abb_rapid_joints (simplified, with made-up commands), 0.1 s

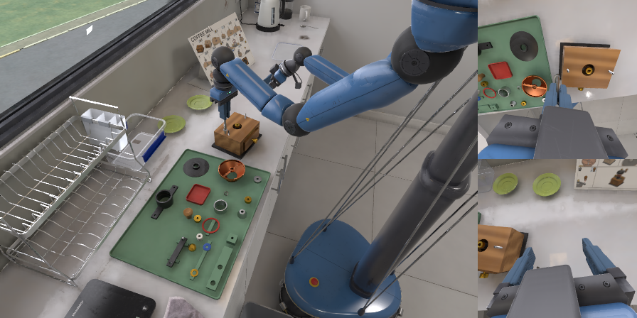R joints 6 8 96 16 -66 -24, 623 -216 1002, 63 19 -75, 29 -96 0, 94. L joints -10 33 78 0 -111 2, 612 119 1061, 0 0 -100, -14 -99 0, 7. Torso joints 822. Base. Camera 91 845 1737, 37 -59 -71, -84 -54 1
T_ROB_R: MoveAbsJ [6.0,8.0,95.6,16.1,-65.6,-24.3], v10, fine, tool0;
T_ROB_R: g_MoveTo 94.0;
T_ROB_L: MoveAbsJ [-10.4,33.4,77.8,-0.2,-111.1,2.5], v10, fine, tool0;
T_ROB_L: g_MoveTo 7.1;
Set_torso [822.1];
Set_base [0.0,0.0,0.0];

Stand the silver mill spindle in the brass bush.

T_ROB_R: MoveAbsJ [6.0,8.0,95.6,16.2,-65.6,-24.4], v10, fine, tool0;
T_ROB_L: MoveAbsJ [-15.0,35.7,74.4,-0.2,-110.1,10.7], v300, fine, tool0;
T_ROB_L: g_MoveTo 0.0;
